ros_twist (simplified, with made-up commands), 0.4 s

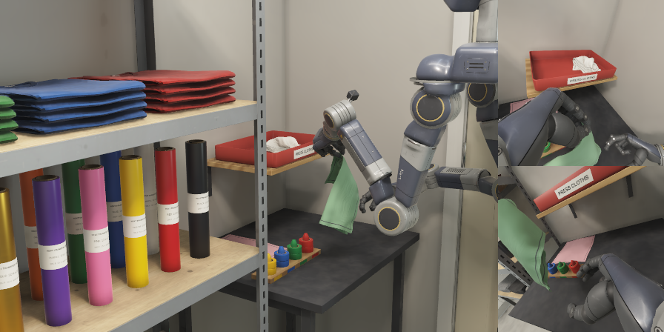R 379 -83 908, 0 88 -48, 100 1 0, 49, tips 15 15 124, 23 79 126, 6 79 125, -10 40 66, -22 39 60. L 438 43 1112, -8 -69 -72, -99 12 -1, 0, tips 18 -37 124, 24 -45 124, 5 -44 124, -10 -43 56, -22 -42 51. Base. Camera -461 1659 1490, 59 -77 -22, -80 -61 -2

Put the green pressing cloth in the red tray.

right_twist: {linear: {x: -0.008, y: 0.006, z: -0.018}, angular: {x: 0.02, y: 0.02, z: 0.00}}
right_gripper: {position: 0.050}
right_thumb: {thumb_x: 0.000, thumb_y: 0.000, thumb_z: 0.000}
right_index: {index_x: 0.000, index_y: 0.000, index_z: 0.000}
right_middle: {middle_x: 0.000, middle_y: 0.000, middle_z: 0.000}
right_ring: {ring_x: 0.000, ring_y: 0.000, ring_z: 0.000}
right_little: {little_x: 0.000, little_y: 0.000, little_z: 0.000}
left_twist: {linear: {x: 0.005, y: 0.004, z: 0.014}, angular: {x: -0.04, y: 0.03, z: 0.27}}
left_gripper: {position: 0.000}
left_thumb: {thumb_x: 0.000, thumb_y: 0.000, thumb_z: 0.000}
left_index: {index_x: 0.000, index_y: 0.000, index_z: 0.000}
left_middle: {middle_x: 0.000, middle_y: 0.000, middle_z: 0.000}
left_ring: {ring_x: 0.000, ring_y: 0.000, ring_z: 0.000}
left_little: {little_x: 0.000, little_y: 0.000, little_z: 0.000}
cmd_vel: {linear: {x: 0.000, y: 0.000}, angular: {z: 0.000}}
